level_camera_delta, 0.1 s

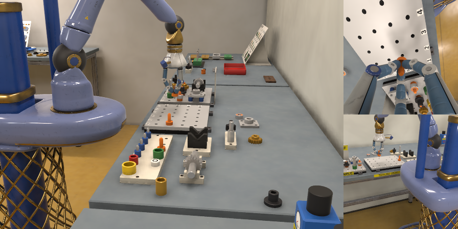R 11 344 1437, 0 100 0, -53 1 85, 6, tips 0 -9 147, 10 6 146, -11 7 147. Base. Camera 446, 0 30 95, 100 1 0

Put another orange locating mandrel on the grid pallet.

R502512513500500500494t499512494i486493491m517490490 B500500500
